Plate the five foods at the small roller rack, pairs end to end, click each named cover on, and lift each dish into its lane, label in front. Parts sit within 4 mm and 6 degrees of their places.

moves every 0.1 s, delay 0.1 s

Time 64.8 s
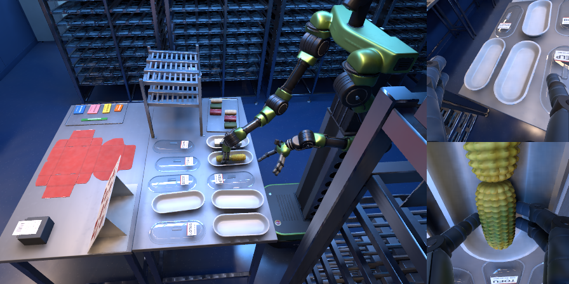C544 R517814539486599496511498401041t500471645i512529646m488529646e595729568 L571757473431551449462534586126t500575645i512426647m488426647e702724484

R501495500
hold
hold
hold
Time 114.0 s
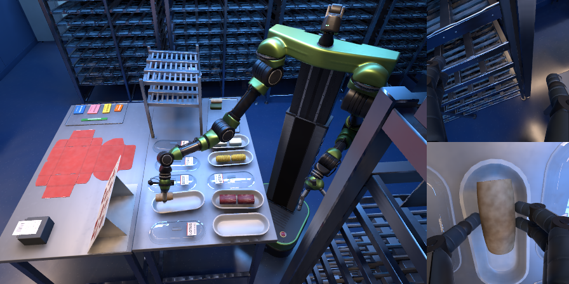C544 R436801454486599499485498599042t500470645i512529647m488529647e516736516 L622772419496551414409535524126t500575645i512426647m488426647e697739528

R511530500
R505528500
R503522500
R502512500
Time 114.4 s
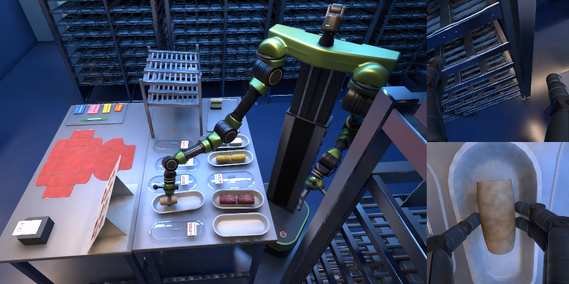C544 R439811454486599500485498599042t500470645i512529647m488529647e516736516 L622772419496551414409535524126t500575645i512426647m488426647e697739528

R501505501
hold
hold
hold
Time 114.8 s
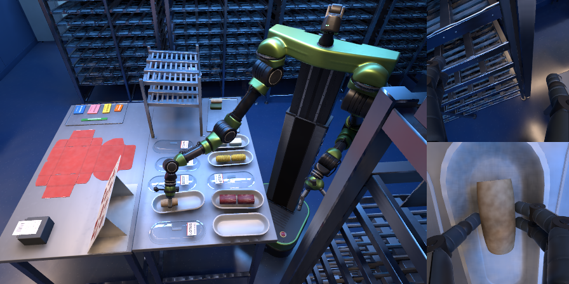C544 R439813454486599500485498599042t500470645i512529647m488529647e516736516 L622772419496551414409535524126t500575645i512426647m488426647e697739528

R500499500
R500500501
R500501501499500500500
R501501501t500506499i500495499m500494498
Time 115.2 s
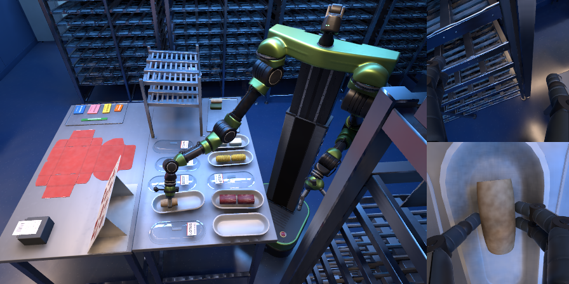C544 R439814454486599500485498599042t500470645i512529647m488529647e516736516 L622772419496551414409535524126t500575645i512426647m488426647e697739528

R501501501t500502500i500498500m500498500
R501500500t500499500i500501500m500501500
Rt500498500i500502500m500502500
Rt500497500i500503500m500503500
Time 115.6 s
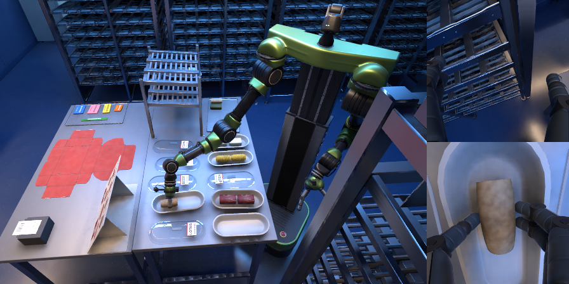C544 R439814454486599499485499599045t500468646i512530647m488530647e516735516 L622772419496551414409535524126t500575645i512426647m488426647e697739528

Rt500496500i500504500m500504500
hold
Rm500503500
hold
hold
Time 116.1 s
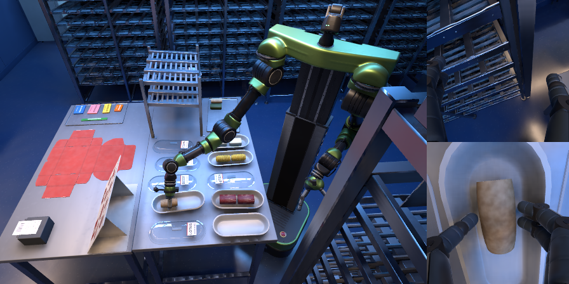C544 R439814454486599499485499599053t500464646i512534647m488535647e516735516 L622772419496551414409535524126t500575645i512426647m488426647e697739528

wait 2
R501491501
R502481501t500497500i500503500m500502500
R506466502
R513457504t500498500m500502500
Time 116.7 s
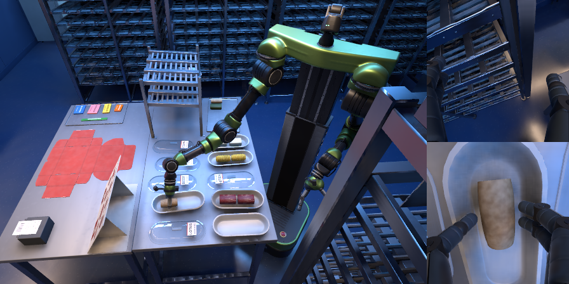C544 R440807454486599499485499599057t500462646i512536647m488536647e517737517 L622772419496551414409535524126t500575645i512426647m488426647e697739528

R529460509
R545470513501500500500
R558482516
R564489517
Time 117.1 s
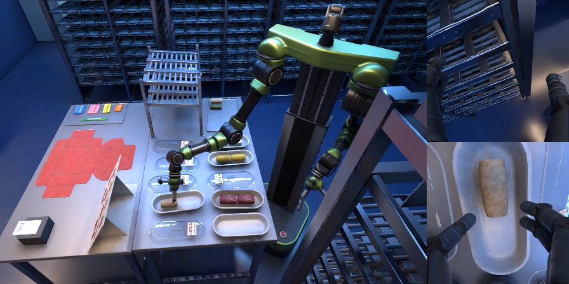C544 R451798457485599499485499599057t500462646i512537647m488536647e529746522 L622772419496551414409535524126t500575645i512426647m488426647e697739528

R566493517
R566494517
R566495517
R566495517
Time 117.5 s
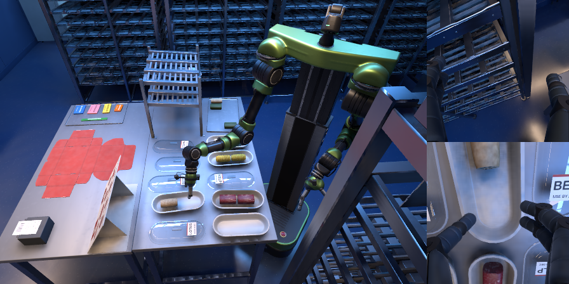C544 R472796462485599500485498599057t500462646i512537647m488536647e546754531 L622772419496551414409535524126t500575645i512426647m488426647e697739528

R566495517
R565494518
R562494517
R557495516
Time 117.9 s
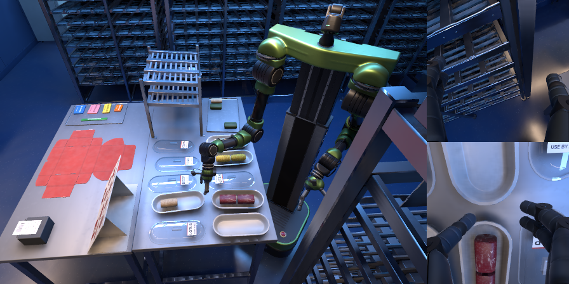C544 R493795468485599500485498599057t500462646i512537647m488536647e561758542 L622772419496551414409535524126t500575645i512426647m488426647e697739528

R546496513
R534497509
R520498505
R510499503
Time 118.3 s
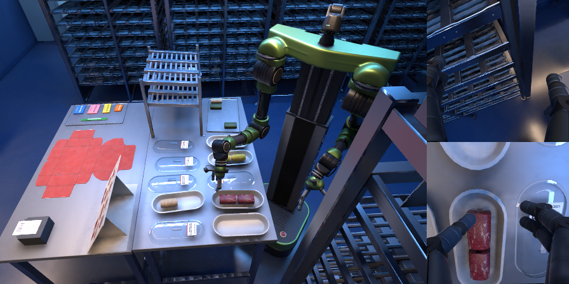C544 R506794471485599500485498599057t500462646i512537647m488536647e569759549 L622772419496551414409534524126t500575645i512426647m488426647e697739528

hold
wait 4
R500500500
R499501500
hold
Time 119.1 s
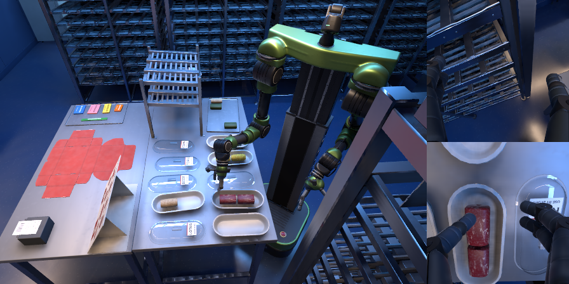C544 R507794471485599500485498599057t500462646i512537647m488536647e570759549 L622772419496551414409534524126t500575645i512426647m488426647e697739528

R500500501
hold
hold
B498499497
B493497490
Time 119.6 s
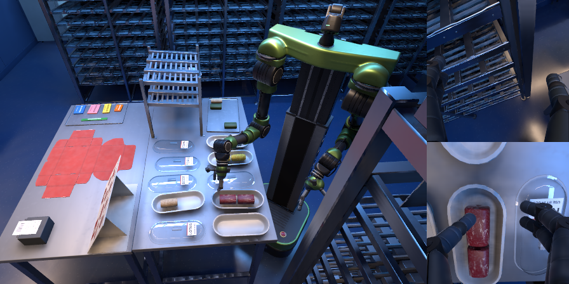C544 R506794472485599500485498599057t500462646i512537647m488536647e570759550 L622772419496551414409534525126t500575645i512426647m488426647e697739528

B485494479
B476490467
B468487456
B462484447
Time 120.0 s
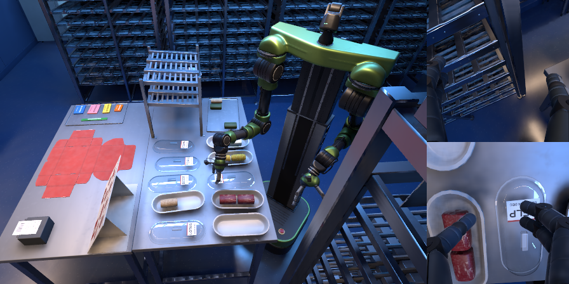C544 R503794497486599502497498600057t500462646i512537647m488536647e574759565 L612772432486551415413534535126t500575645i512426647m488426647e699739532

B456483439
B451481432
B448480426
R501499500 B446480423
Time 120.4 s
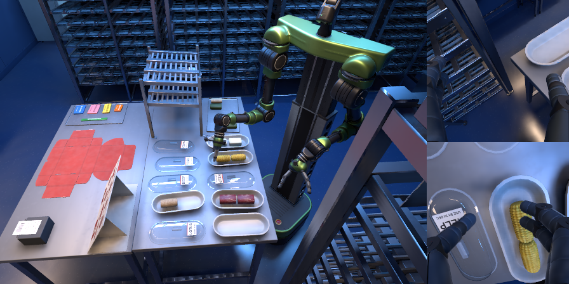C544 R505794546486599504518498598057t500462646i512537647m488536647e588759596 L597772460469551420422535552126t500575645i512426647m488426647e703739539

B444480422
B444479422
B445480423
B448481427
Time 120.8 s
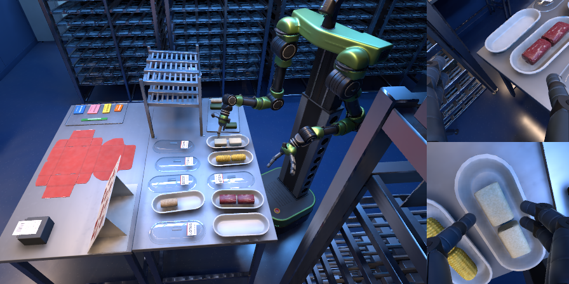C544 R519794598488599507540498592057t500462646i512537647m488536647e611759627 L589772493451550429436535569126t500575645i512426647m488426647e709739545

B452482433
B457483440
B463485448
B471488458
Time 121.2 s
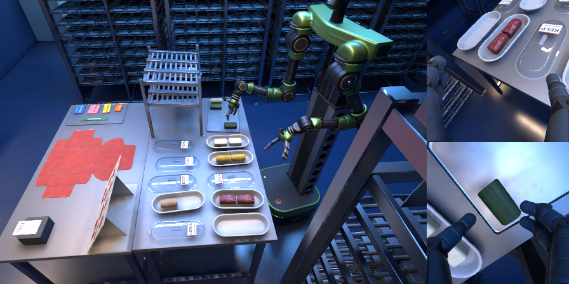C544 R535794631489599509554498584057t500462646i512537647m488537647e634759648 L588772516441550437447535578126t500575645i512426647m488426647e716739548

B478491469
B486494480
B494497491
hold
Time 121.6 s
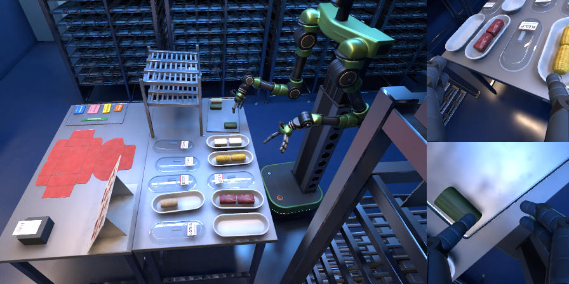C544 R544793644489599510559498581058t500462646i512537647m488537647e643759654 L589772525436550441453535581126t500575645i512426647m488426647e718739549

hold
R494501506500498500500
R490501516500495500500
R482503530500491500500
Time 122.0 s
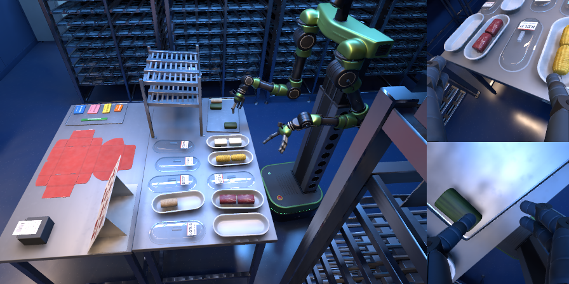C544 R541794646489599510557498582058t500462646i512537647m488537647e641759654 L588772525437551442453534581126t500575645i512426647m488426647e718739550

R474504540500487500500
R467506548500485500500
R463506553500483500500
R462506555500482500500
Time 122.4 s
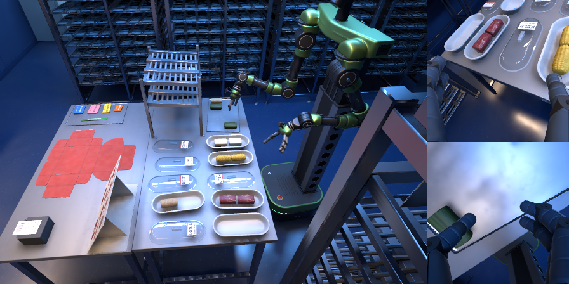C544 R532796659488599508544498590058t500462646i512537647m488537647e629758656 L588772525437551442453534581126t500575645i512426647m488426647e718739550

R462505556500482500500
R463505556500482500500
R463505556500482500500
R463506556500482500500
